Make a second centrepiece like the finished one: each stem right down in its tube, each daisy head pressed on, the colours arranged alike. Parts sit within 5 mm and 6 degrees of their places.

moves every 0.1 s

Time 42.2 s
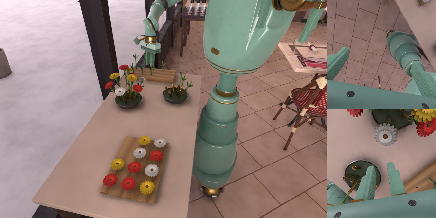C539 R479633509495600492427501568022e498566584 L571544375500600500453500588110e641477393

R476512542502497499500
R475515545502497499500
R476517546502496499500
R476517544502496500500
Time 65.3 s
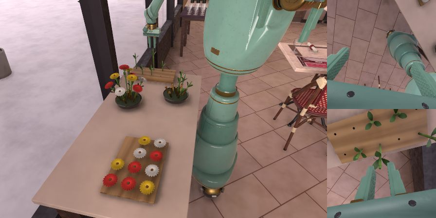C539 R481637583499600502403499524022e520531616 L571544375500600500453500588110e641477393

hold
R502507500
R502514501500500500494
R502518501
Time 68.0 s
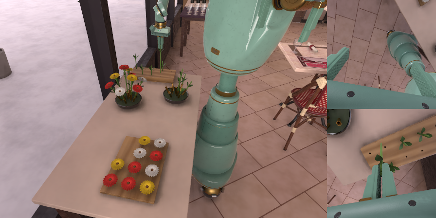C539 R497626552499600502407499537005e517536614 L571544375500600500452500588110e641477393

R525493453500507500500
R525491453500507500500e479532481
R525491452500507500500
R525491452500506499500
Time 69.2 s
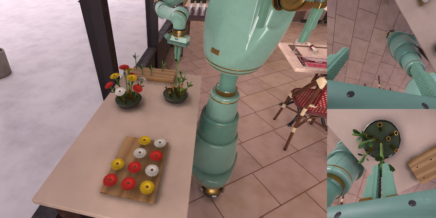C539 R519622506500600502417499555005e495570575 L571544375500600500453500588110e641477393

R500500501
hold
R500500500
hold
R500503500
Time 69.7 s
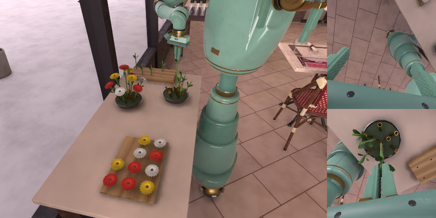C539 R519622506500600502417499555005e495570575 L571544375500600500452500588110e641477393

R500508500501500499500
R500512501
R500514501
R500517501
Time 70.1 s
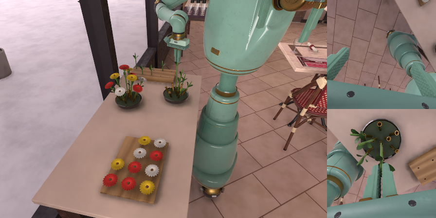C539 R519627506501600503417499555005e496572576 L571544375500600500452500588110e641477393

R500521500500500500500
R501522500
R500518500
R499512500
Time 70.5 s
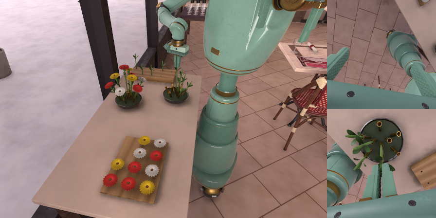C539 R519635506501600503417499555005e499576576 L571544375500600500452500588110e641477393

R500506500
R500503500500500500517
hold
hold
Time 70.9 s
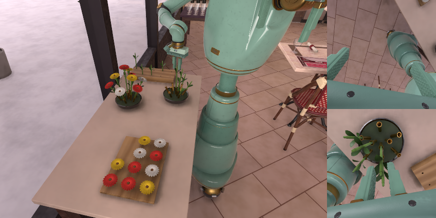C539 R519637506501600503417499555022e500577576 L571544375500600500452500588110e641477393

hold
R500497501
R500492501
R500486500
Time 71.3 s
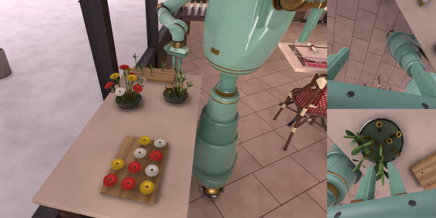C539 R519636506501600503417499555022e500576576 L571544375500600500453500588110e641477393

R501481499
R501484499
R500492500
hold
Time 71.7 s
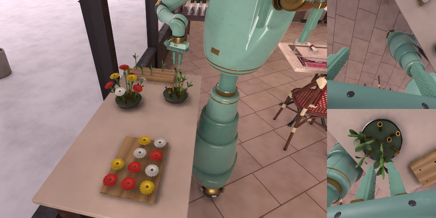C539 R519630506501600503417499555022e498574576 L571544375500600500452500588110e641477393

hold
R498496505
R496493513
R493499527
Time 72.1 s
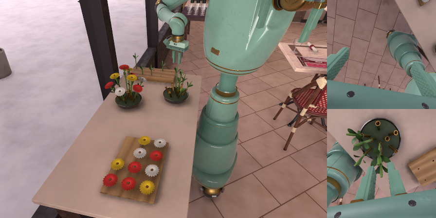C539 R518629508501600503417499555022e498572578 L571544375500600500453500588110e641477393

R491509539
R488516548
R487517550
R487517549
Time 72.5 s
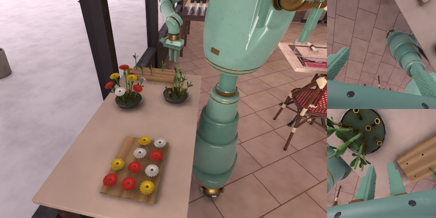C539 R514634526501600503417499555022e505563596 L571544376499600500453500588110e641477393

R487516548
R487517548499500501500
R486519550
R485520550
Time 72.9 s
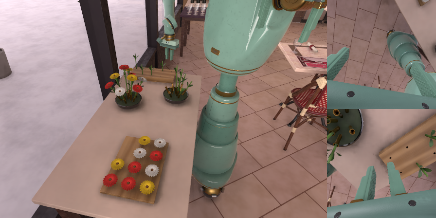C539 R508642547500600502417499555022e513550609 L571544375499600500452500588110e641477393

R485519549
R484517547
R484516546
R485518545
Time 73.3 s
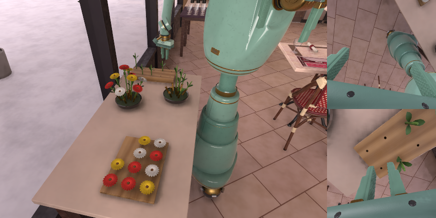C539 R501649567501600502417499555022e517542613 L571544375500600500452500588110e641477393

R488520541
R492520529
R497516516
R499509506
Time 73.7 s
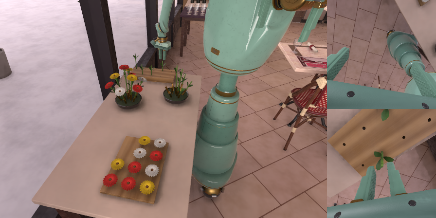C539 R498658579501600502417499555022e517542613 L571544376500600500452500588110e641477393

R500503501
hold
hold
R501506500
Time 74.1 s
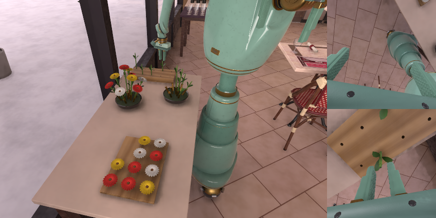C539 R498659580500600502417499555022e517543613 L571544375500600500453500588110e641477393

R500513500500500500494
R500517500
R500516499
R500510500
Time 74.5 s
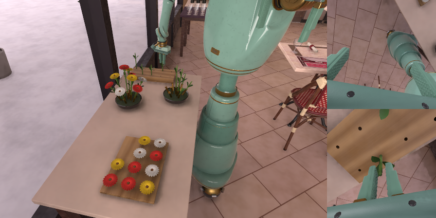C539 R498665579501600502417499555016e516548612 L571544375500600500452500588110e641477393

hold
R500500500
R500500499500500500484
hold
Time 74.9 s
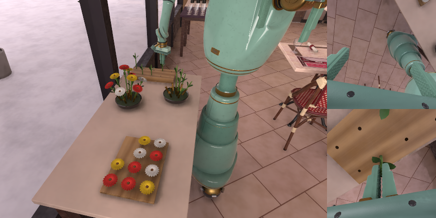C539 R498666579501600502417499555005e516549611 L571544375500600500452500588110e641477393

R500500500
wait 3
R500494501
R500487501
R500479501
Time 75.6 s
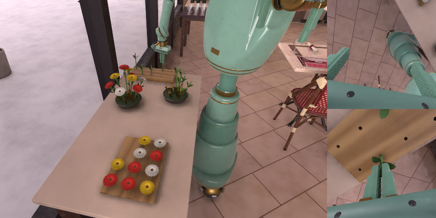C539 R498663580500600502417499555005e516547612 L571544375500600500452500588110e641477393

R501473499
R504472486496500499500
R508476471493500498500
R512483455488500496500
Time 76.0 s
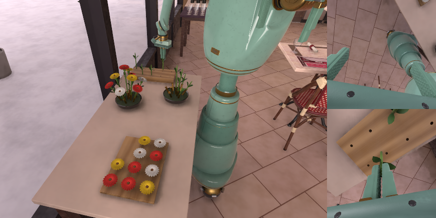C539 R499652574501600497417503555005e518539614 L571544375500600500452500588110e641477393

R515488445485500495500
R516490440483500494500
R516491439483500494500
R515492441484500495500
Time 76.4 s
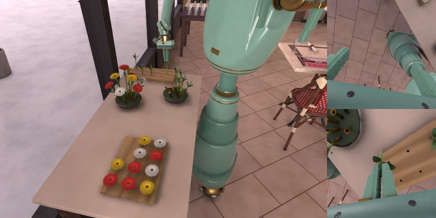C539 R506648550509596475418521552005e516544613 L571544375500600500452500588110e641477393

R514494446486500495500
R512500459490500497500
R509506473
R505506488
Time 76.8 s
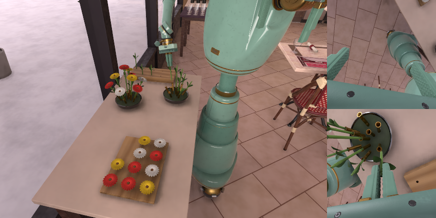C539 R510648533513592462419532549006e514552609 L571544375500600500453500588110e641477393

hold
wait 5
R500500501
hold
hold
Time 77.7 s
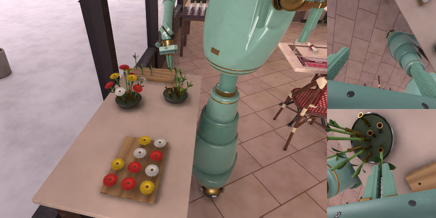C539 R511648532513592462419532549005e514553609 L571544375500600500452500588110e641477393

hold
R500503498
R500506496
R501509495
R502512494e496509494
